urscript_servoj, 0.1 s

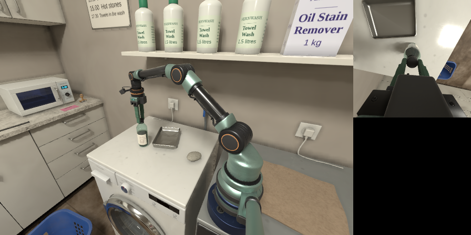R joints 16 49 55 77 154, 529 -147 171, 0 0 -100, -18 98 0, 30. Camera 23 379 537, 42 -79 -45, -88 -47 0
servoj([0.2718, 0.8470, 0.9516, 1.3422, 2.6932])
rq_move(158)

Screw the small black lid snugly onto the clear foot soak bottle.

servoj([0.2730, 0.8483, 0.9694, 1.3232, 2.7966])
rq_move(255)
